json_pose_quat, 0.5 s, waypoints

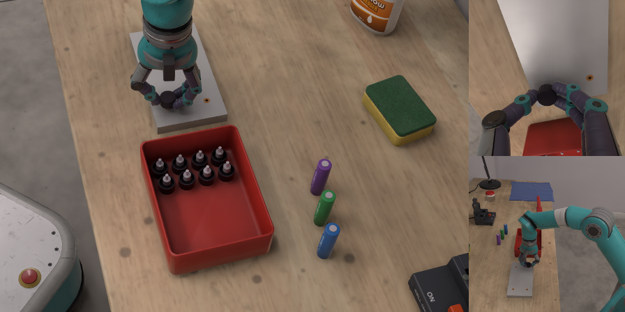R 171 -440 39, 0 -1 -100, 55 -83 1, 14, tips 0 -16 122, 10 13 123, -10 13 123. Camera -379 -769 832, 53 21 -82, 47 -88 8
{"arm": {"position": [0.171, -0.440, 0.039], "rotation": [0.003, 0.957, 0.289, 0.000], "gripper": 0.014, "thumb": [0.000, -0.016, 0.122], "index": [0.010, 0.013, 0.123], "middle": [-0.010, 0.013, 0.123]}}

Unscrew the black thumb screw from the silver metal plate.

{"arm": {"rotation": [-0.001, 0.653, 0.757, 0.000], "gripper": 0.000, "thumb": [0.000, -0.009, 0.119], "index": [0.010, 0.008, 0.121], "middle": [-0.010, 0.009, 0.121]}}
